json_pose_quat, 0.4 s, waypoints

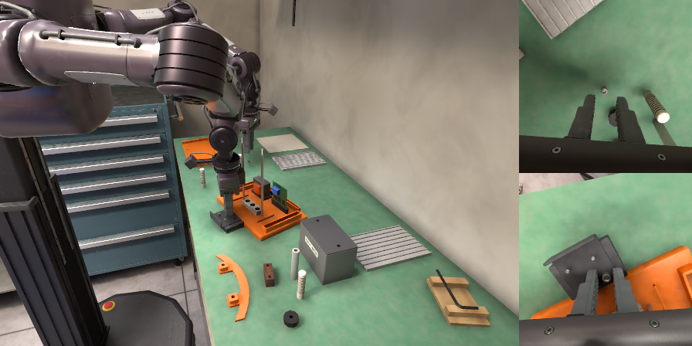R 411 -75 852, 0 0 -100, -4 100 0, 17. L 511 246 886, 0 0 -100, -50 -87 0, 24. Base. Camera 373 -787 1329, 15 87 -46, 99 -17 0
{"right": {"position": [0.411, -0.075, 0.852], "rotation": [0.001, 0.020, -1.000, 0.000], "gripper": 0.017}, "left": {"position": [0.511, 0.246, 0.886], "rotation": [0.001, -0.966, 0.258, 0.002], "gripper": 0.024}, "base": [0.000, 0.000, 0.000]}

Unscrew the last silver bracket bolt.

{"right": {"rotation": [0.001, 0.029, -1.000, 0.000], "gripper": 0.000}, "left": {"rotation": [0.000, -0.966, 0.258, 0.002]}}
